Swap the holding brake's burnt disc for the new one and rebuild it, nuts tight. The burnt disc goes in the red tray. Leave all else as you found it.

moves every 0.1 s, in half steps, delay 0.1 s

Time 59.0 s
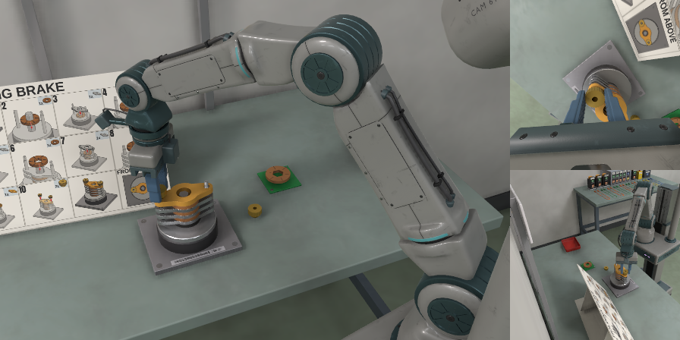C538 R452672448500600500508500600028e524583410

R501500498500378500500e515504527
R501500498500378500500
R500500500500378500500
R500500500500380500500
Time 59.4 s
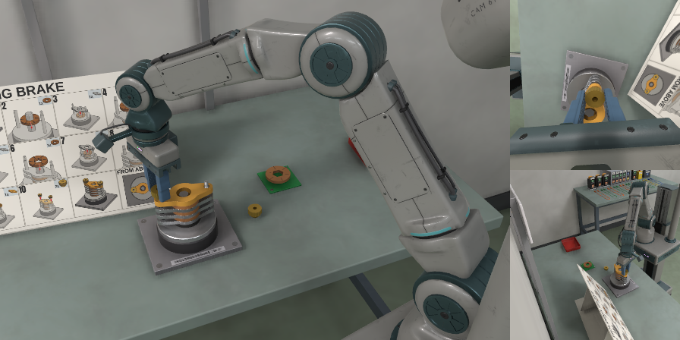C538 R452672449500600500428500569028e527583415

R500500500500380500500
R502500501500378500500e516506530
R500500500500378500500
R500500500500378500500
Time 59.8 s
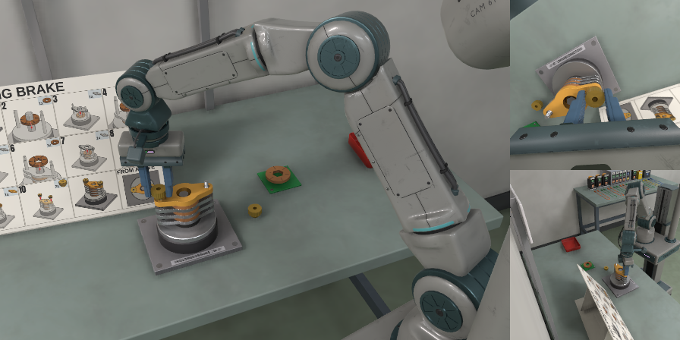C538 R451672449500600500401500489028e530584420

R500498500500378500500
R500498500500380500500
R500498500500380500500e514514536
R500498500500378500500
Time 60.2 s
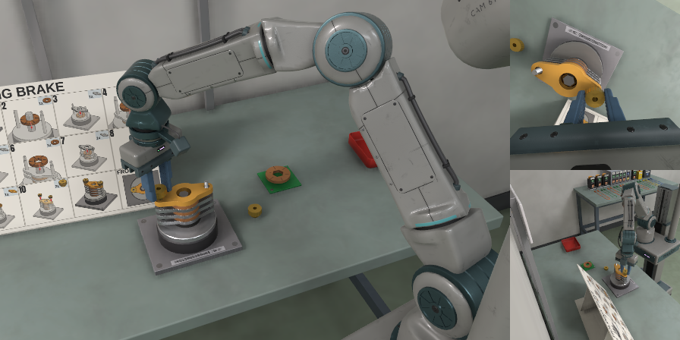C538 R450672449500600500445500416028e532586426

R501498498500378500500
R501498498501378498500
R501498498501380498500
R501496498500380500500e512522535
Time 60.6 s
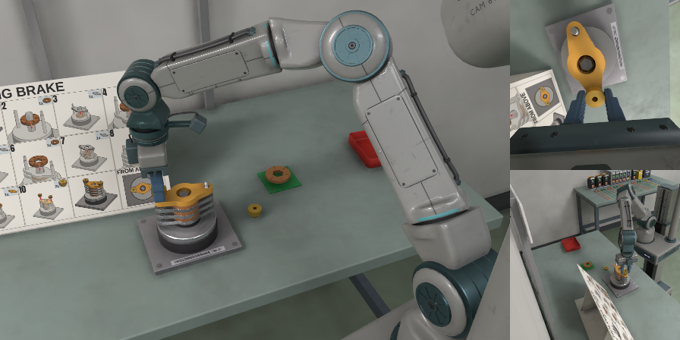C538 R450672448500600500530500405028e535590433

R501496498500378500500
R502494499500378500500
R502494499500378500500
R502494499498378499500e509530534
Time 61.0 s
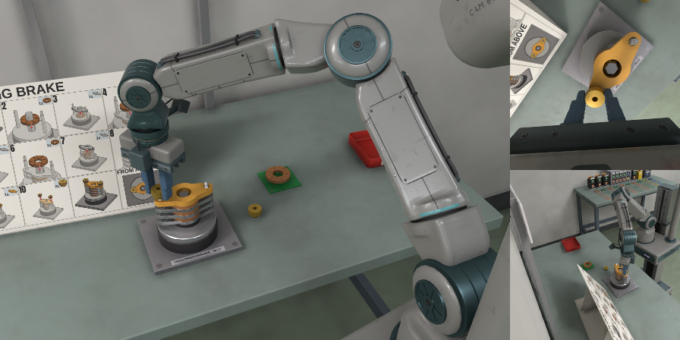C538 R451672448500600501592500462028e537594440

R502494499498380499500
R501494498500380500500
R501494498500378500500e505532531
R501492498500378500500
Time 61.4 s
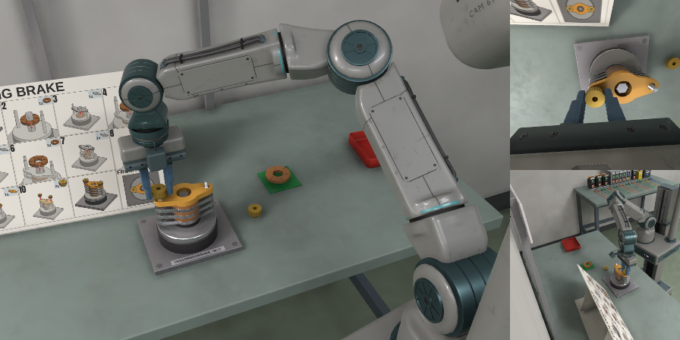C538 R451672448500600501588500547028e538600446

R501492498498378499500
R501492498498380499500e503534526
R501492498500388500500e501532523
R502494499500428500500
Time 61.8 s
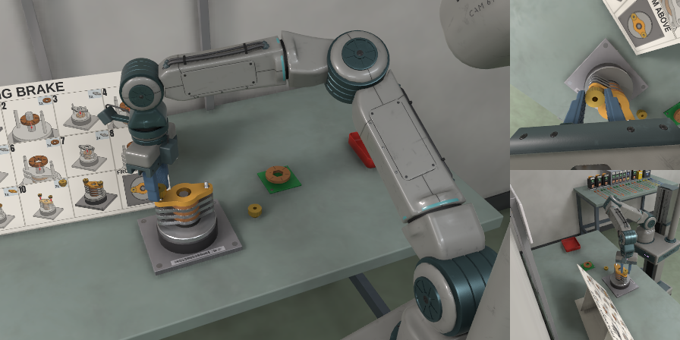C538 R452671448500600500521500598028e539607452

R501502498500470500500
hold
hold
R494480500498516499500
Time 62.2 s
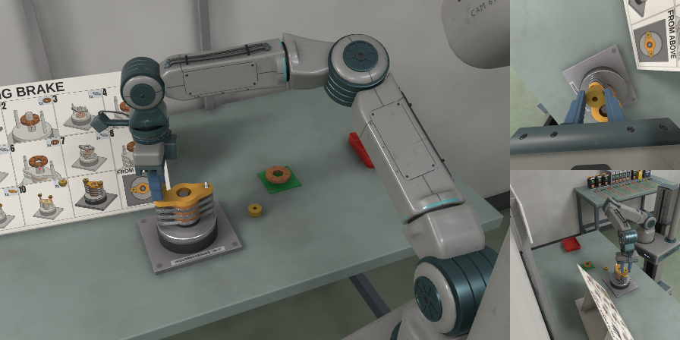C538 R452670448500600501499499600028e539610454

R481462501498532499500
R447470503500554500500
R421500508500572500500
R412534509502580501500e413534470
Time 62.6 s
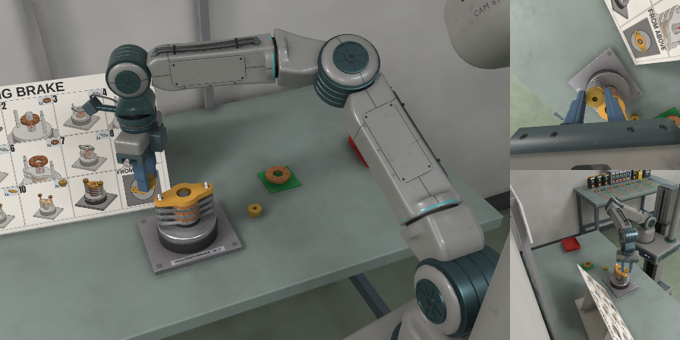C538 R445665449500600500527500596028e534608450

R423556506502580501500
R437572502502580501500
R446584500502582501500
R461594499502582501500
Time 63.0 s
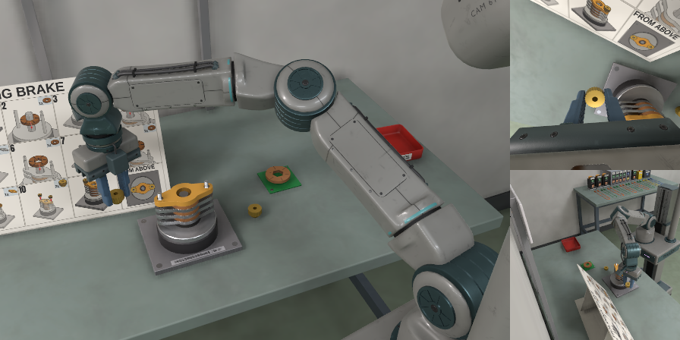C538 R430675449500600500570500571028e518616444

R475598499499580502500e473540500
R485590500499572502500e482538505
R491576502500560500500e484534504
R496552501502536501500
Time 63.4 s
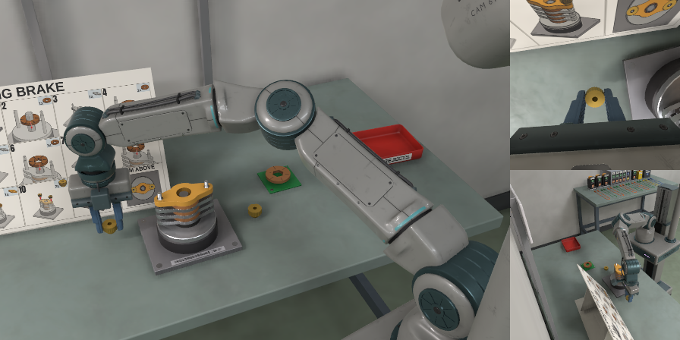C538 R423697449500600500599500516028e511625443

R500530500
R502512501500502500500
hold
hold
